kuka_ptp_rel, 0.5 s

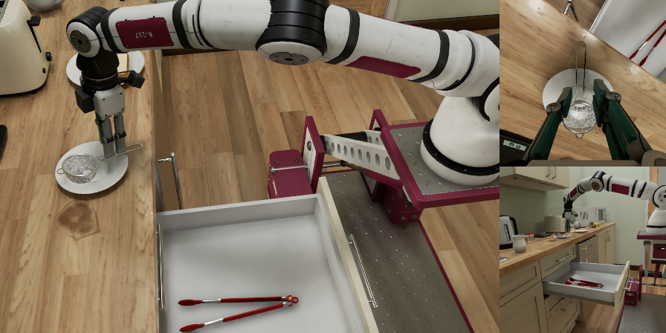R joints 87 67 -42 52 -134 -69 117, 82 -706 364, 6 -10 -99, 86 51 0, 32. Torso joints 475. Camera 809 -531 1055, -66 11 -74, 15 99 1

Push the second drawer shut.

PTP_REL {A1 -17.77, A2 -12.83, A3 -2.39, A4 33.04, A5 -4.26, A6 18.22, A7 -11.70}
GRIP(16.6)
